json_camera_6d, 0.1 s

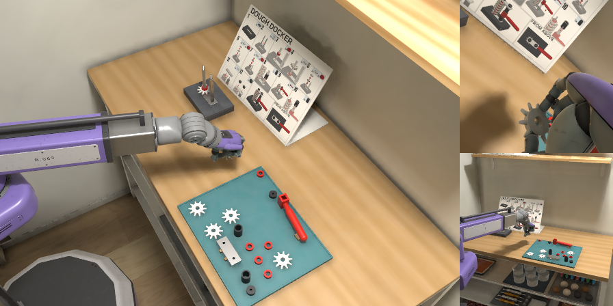R -6 6 1398, 1 64 77, 86 -40 31, 16, tips 17 23 104, 17 73 105, 7 34 78, -8 30 71, -17 31 63. Base. Camera 1172, 0 -63 -78
{"arm": {"position": [-0.006, 0.006, 1.398], "rotation": [-0.507, -0.662, 0.553, 0.862, -0.398, 0.314], "gripper": 0.016, "thumb": [0.017, 0.023, 0.104], "index": [0.017, 0.073, 0.105], "middle": [0.007, 0.034, 0.078], "ring": [-0.008, 0.030, 0.071], "little": [-0.017, 0.031, 0.063]}, "base": [0.000, 0.000, 0.000]}

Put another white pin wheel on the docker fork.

{"arm": {"position": [-0.019, -0.027, 1.408], "rotation": [-0.508, -0.663, 0.550, 0.861, -0.399, 0.315], "gripper": 0.012, "thumb": [0.017, 0.026, 0.104], "index": [0.018, 0.071, 0.105], "middle": [0.007, 0.034, 0.078], "ring": [-0.008, 0.030, 0.070], "little": [-0.017, 0.031, 0.064]}, "base": [0.000, 0.000, 0.000]}
